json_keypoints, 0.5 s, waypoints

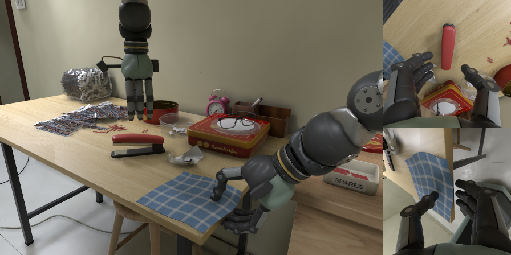R 495 1 4, -2 64 -76, 0 -76 -64, 33, tips 0 -27 145, 23 25 147, 0 25 147, -23 25 147. L 578 314 128, 0 1 -100, 64 77 0, 56, tips 0 38 145, 23 -36 147, 0 -36 146, -23 -36 146. Camera 105 -171 314, 79 52 -33, 56 -83 2
{"right": {"points": [496.7, -76.1, 96.0, 494.8, 21.8, 21.5, 494.8, -19.1, -13.0], "thumb": [0.0, -26.5, 145.0], "index": [23.0, 24.7, 146.7], "middle": [0.0, 24.7, 147.0], "ring": [-23.0, 25.2, 146.7]}, "left": {"points": [578.4, 312.8, 247.5, 602.3, 342.8, 127.6, 553.3, 284.5, 127.5], "thumb": [0.0, 37.9, 144.8], "index": [23.0, -36.1, 146.7], "middle": [0.0, -36.0, 146.3], "ring": [-23.0, -36.1, 146.5]}}

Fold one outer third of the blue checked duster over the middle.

{"right": {"points": [496.0, -74.8, 97.6, 494.2, 20.9, 21.4, 494.2, -15.5, -9.4], "thumb": [0.0, -22.5, 145.0], "index": [23.0, 20.7, 146.7], "middle": [0.0, 19.7, 147.0], "ring": [-23.0, 21.2, 146.7]}, "left": {"points": [578.2, 312.6, 247.7, 602.3, 342.8, 127.8, 552.9, 284.0, 127.7], "thumb": [0.0, 38.3, 144.8], "index": [23.0, -36.2, 146.8], "middle": [0.0, -36.3, 146.3], "ring": [-23.0, -36.5, 146.5]}}
